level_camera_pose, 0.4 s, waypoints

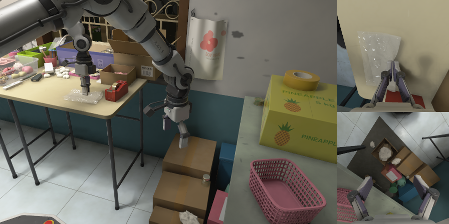R 40 468 635, 0 100 0, -47 0 88, 96. L -356 485 987, -4 99 -11, 25 12 96, 2. Camera 1253, 2 50 86, 100 -4 0
R510617409500600500453500588096 L411621497496599489525512596002

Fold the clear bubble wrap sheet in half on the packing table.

L411622496500600500525500597000
